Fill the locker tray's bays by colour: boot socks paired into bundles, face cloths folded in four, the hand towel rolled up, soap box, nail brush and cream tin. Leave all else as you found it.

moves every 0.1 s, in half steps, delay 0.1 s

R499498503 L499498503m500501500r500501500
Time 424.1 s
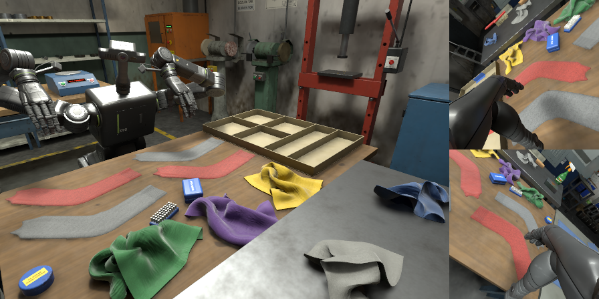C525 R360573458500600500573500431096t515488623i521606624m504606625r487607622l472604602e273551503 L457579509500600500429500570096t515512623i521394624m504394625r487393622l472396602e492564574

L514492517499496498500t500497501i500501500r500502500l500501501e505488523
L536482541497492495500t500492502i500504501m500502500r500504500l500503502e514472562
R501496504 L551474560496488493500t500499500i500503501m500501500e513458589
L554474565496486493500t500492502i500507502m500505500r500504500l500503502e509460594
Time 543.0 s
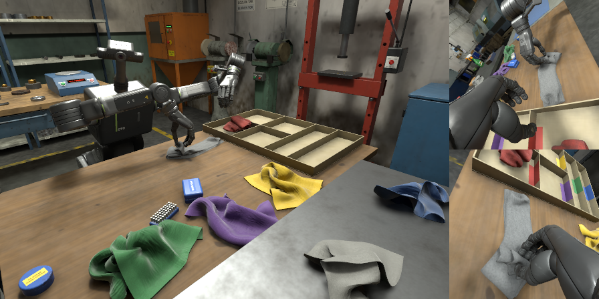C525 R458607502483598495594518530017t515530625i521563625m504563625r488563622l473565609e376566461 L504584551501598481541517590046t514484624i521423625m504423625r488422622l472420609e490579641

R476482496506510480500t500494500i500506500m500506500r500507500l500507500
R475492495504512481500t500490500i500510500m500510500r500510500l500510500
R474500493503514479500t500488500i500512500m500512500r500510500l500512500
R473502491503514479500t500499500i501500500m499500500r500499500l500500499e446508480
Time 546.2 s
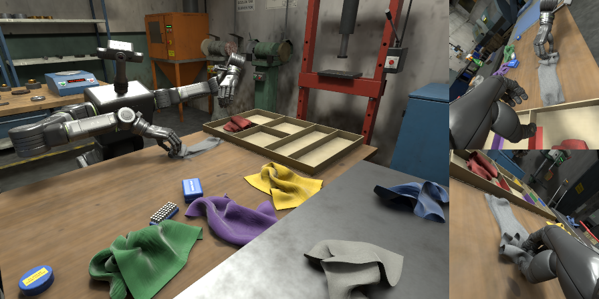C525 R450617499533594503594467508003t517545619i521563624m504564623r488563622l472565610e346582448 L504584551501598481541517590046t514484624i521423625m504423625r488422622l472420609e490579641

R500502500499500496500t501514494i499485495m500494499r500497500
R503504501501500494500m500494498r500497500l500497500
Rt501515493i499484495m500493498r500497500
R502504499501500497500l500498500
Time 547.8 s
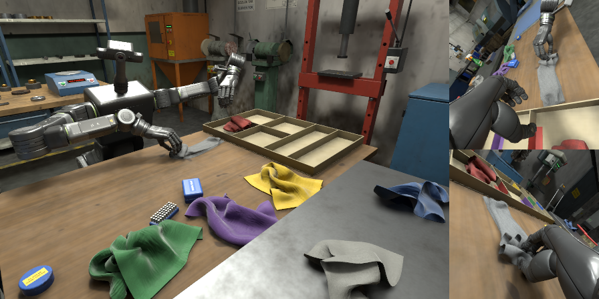C525 R451616499536593504593464510001t517545620i521562626m504561624r487557622l472558610e346584448 L504584550501598481541517590046t514484624i521423625m504423625r488422622l472420609e490579641

R510468505499488510500t501519491i499481493m501492497r500498500l500499500
R512468507499488510500m501492497
R513470506498486508500
R516474506498486511500
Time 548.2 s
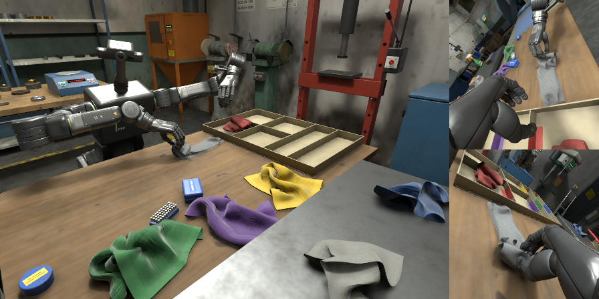C525 R453611500529595506594470517001t518545621i522562626m504560625r487555622l472557610e350576450 L504584551501598481541517590046t514484624i521423625m504423625r488422622l472420609e490579641

R520476509496486512500l501499500
R522478512496486512500
R522478512496486512500
R523480514494486513500t501520490i498481493
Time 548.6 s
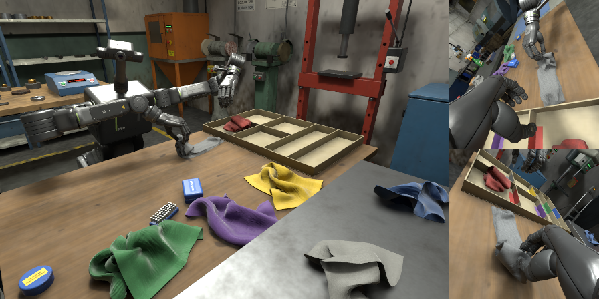C525 R458606502521598506594479528001t518545621i523562626m504560625r487555622l473556610e357571452 L504584551501598481541517590046t514484624i521423625m504423625r488422622l472420609e490579641

R524480515494486513500
R524482515496486512500m500492497
R523484514496486512500r500499500
R521492517494484513500i497480493
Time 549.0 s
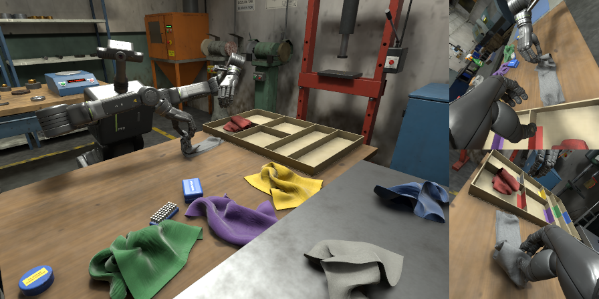C525 R463602505509599504592490539001t519544621i523562626m504559625r487555622l473556609e367568456 L504584551501598481541517590046t514484624i521423625m504423625r488422622l472420609e490579641

R522496519493482512500t500521490m501492497
R521500517493480512500l500499500e549494528
R521504515492482513500i499480492m501492497r500499500
R521504515492482513500t501522489i500479492
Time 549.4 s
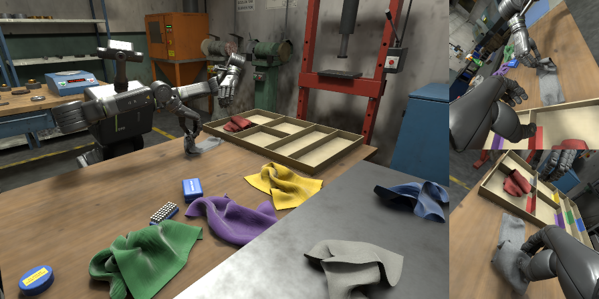C525 R468602509499600500586501551001t518544622i520562626m504558625r487554622l473556610e377567461 L504584551501598481541517590046t514484624i521423625m504423625r488422622l472420609e490579641

R521504517493482512500r500499500l500499500
R519506519493480512500m501492496
R518508517490480511500t500523489
R515512516490482511500
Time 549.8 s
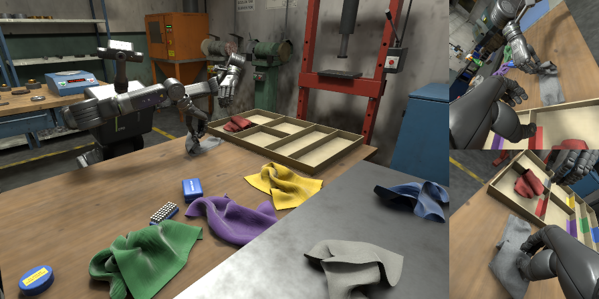C525 R472604512492600494579510561001t519544622i521561626m504558625r487553622l473555610e387567468 L504584551501598481541517590046t514484624i521423625m504423625r488422622l472420609e490579641

R514514517490484511500
R514518517489484512500r500499500
R514522517488484510500
R514522517488484510500m500491496
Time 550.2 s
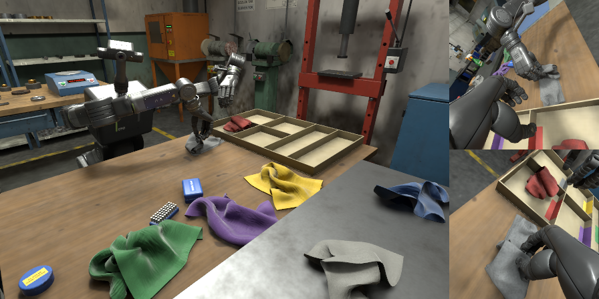C525 R475607515484598486569521569001t519544622i521562627m504558625r487552622l473554609e396567476 L504584551501598481541517590046t514484624i521423625m504423625r488422622l472420609e490579641

R513520516489486509500
R507512510493492507500
R499502503497496502500l500499500
hold
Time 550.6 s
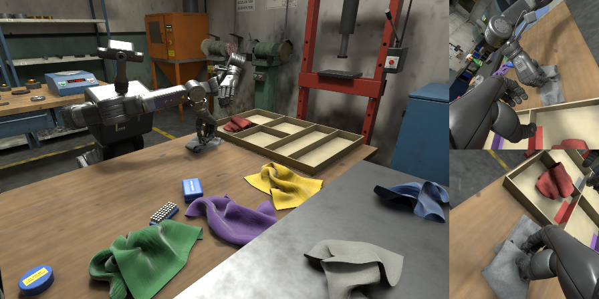C525 R478611518479595477561531573001t519544622i521562627m504557625r487552622l473554609e402568483 L505584551501598481541517590046t514484624i521423625m504423625r488422622l472420609e490579641

hold
hold
hold
R500502500
R500504500
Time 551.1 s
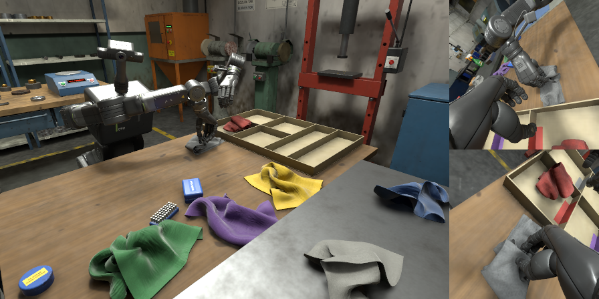C525 R478611517480595477560531574000t520544622i521562627m504557625r487552622l473553609e402568484 L504584551501598481541517590046t514484624i521423625m504423625r488422622l472420609e490579641

R501504502
R502502503
R501502504t498516493i499483494m500494498r500502500l500502500
R502500506t497502499i499491497m500499499r500506500l500505500
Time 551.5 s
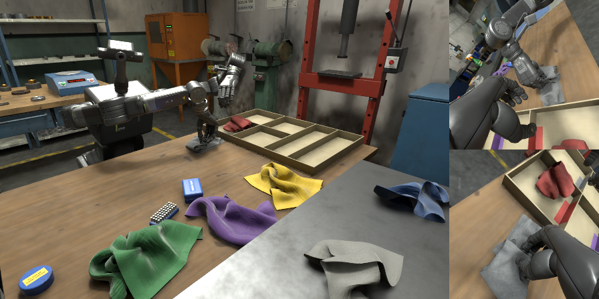C525 R479612518480595477560531574001t519544622i521562627m504557625r487552622l473553609e403569484 L504584551501598481541517590046t514484624i521423625m504423625r488422622l472420609e490579641

R502498506t496486502i500503499m500507500r500510500l500511500
R502496506t495490502i500497499m500502500r500506500l500506500
R501492504t496486501i500504499m500507500r500508500l501506500
R498484501502502499500t498493501i500501500m500502500r500503500l500503500
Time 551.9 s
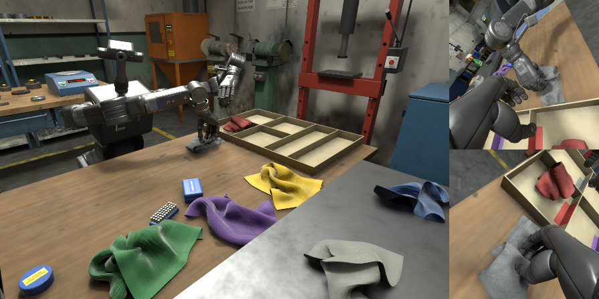C525 R480613519480595477560531574012t515534624i521561626m504561625r487560622l473562610e404569485 L504584551501598481541517590046t514484624i521423625m504423625r488422622l472420609e490579641

R492468495507508493500t500492500i500508500m500507500r500508500l500508500e486486485
R488456489513516487500t501499500i500502500m500502500r500503500l499504500e471484466
R483450478517520482500t501495500i500507500m500506500r500507500l500508500e459484452
R479450471517520482500t500491500i500510500m500510500r500510500l500511500
